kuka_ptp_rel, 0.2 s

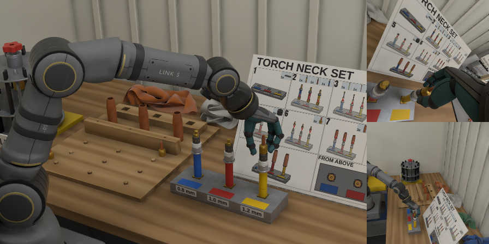R joints 53 16 12 94 2 35 -9, 446 -325 151, -2 1 -100, 82 -57 -2, 24, tips 13 21 105, 18 57 105, 4 57 105. Torso joints 470. Base. Camera -610 -789 792, 76 47 -45, 51 -86 -5

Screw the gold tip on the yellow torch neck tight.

PTP_REL {A1 7.24, A2 8.09, A3 6.81, A4 -9.93, A5 6.60, A6 13.88, A7 -26.68}
